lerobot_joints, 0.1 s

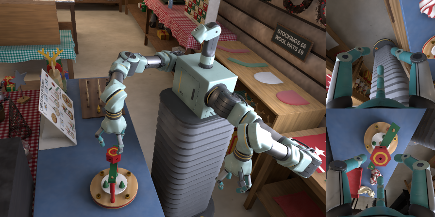R joints 106 -12 -98 53 -107 109 54, 531 132 297, 1 0 -100, -90 43 0, 72, tips 0 -44 146, 38 22 146, -39 22 146. L joints 111 104 -80 127 -141 155 -46, 223 495 309, 1 -1 -100, 99 -11 1, 55, tips 0 36 147, 31 -18 147, -30 -18 147. Torso joints 457. Base. Camera 798 874 1066, -44 -68 -59, -87 48 10
{"right_j1.pos": 105.8, "right_j2.pos": -12.3, "right_j3.pos": -98.1, "right_j4.pos": 52.9, "right_j5.pos": -106.5, "right_j6.pos": 109.5, "right_j7.pos": 54.3, "right_grip.pos": 51, "right_thumb_x.pos": 0.0, "right_thumb_y.pos": -44.4, "right_thumb_z.pos": 146.3, "right_index_x.pos": 38.0, "right_index_y.pos": 21.9, "right_index_z.pos": 146.3, "right_middle_x.pos": -38.5, "right_middle_y.pos": 21.6, "right_middle_z.pos": 146.5, "left_j1.pos": 110.7, "left_j2.pos": 103.7, "left_j3.pos": -80.2, "left_j4.pos": 127.4, "left_j5.pos": -141.1, "left_j6.pos": 155.4, "left_j7.pos": -46.0, "left_grip.pos": 39, "left_thumb_x.pos": 0.0, "left_thumb_y.pos": 35.6, "left_thumb_z.pos": 146.8, "left_index_x.pos": 31.0, "left_index_y.pos": -17.7, "left_index_z.pos": 146.7, "left_middle_x.pos": -30.4, "left_middle_y.pos": -17.5, "left_middle_z.pos": 146.5, "t1.pos": 457.2, "forward.pos": 0.0, "left.pos": 0.0, "turn_left.pos": 0.0}

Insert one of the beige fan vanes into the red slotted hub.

{"right_j1.pos": 106.4, "right_j2.pos": -10.9, "right_j3.pos": -97.8, "right_j4.pos": 54.9, "right_j5.pos": -106.4, "right_j6.pos": 109.7, "right_j7.pos": 54.7, "right_grip.pos": 48, "right_thumb_x.pos": 0.0, "right_thumb_y.pos": -40.4, "right_thumb_z.pos": 146.3, "right_index_x.pos": 35.0, "right_index_y.pos": 19.9, "right_index_z.pos": 146.3, "right_middle_x.pos": -34.5, "right_middle_y.pos": 19.6, "right_middle_z.pos": 146.4, "left_j1.pos": 110.8, "left_j2.pos": 103.7, "left_j3.pos": -80.2, "left_j4.pos": 127.4, "left_j5.pos": -141.1, "left_j6.pos": 155.4, "left_j7.pos": -45.9, "left_grip.pos": 38, "left_thumb_x.pos": 0.0, "left_thumb_y.pos": 36.2, "left_thumb_z.pos": 146.0, "left_index_x.pos": 30.1, "left_index_y.pos": -18.0, "left_index_z.pos": 145.9, "left_middle_x.pos": -30.1, "left_middle_y.pos": -17.4, "left_middle_z.pos": 145.9, "t1.pos": 457.2, "forward.pos": 0.0, "left.pos": 0.2, "turn_left.pos": 0.0}
